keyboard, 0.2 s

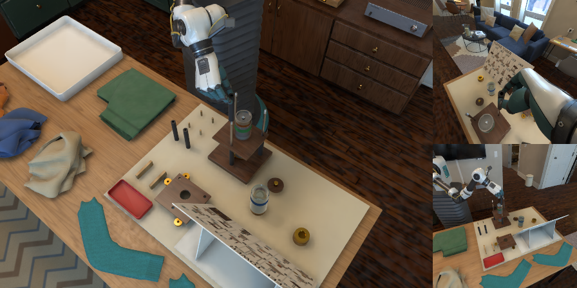R 12 802 710, 49 87 -8, -15 0 -99, 5, tips 15 33 124, 16 60 125, 6 45 63, -10 43 57, -22 42 52. Base. Camera 1199, -3 83 56, 100 3 0

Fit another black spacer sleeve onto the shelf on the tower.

> d1 f5 x5
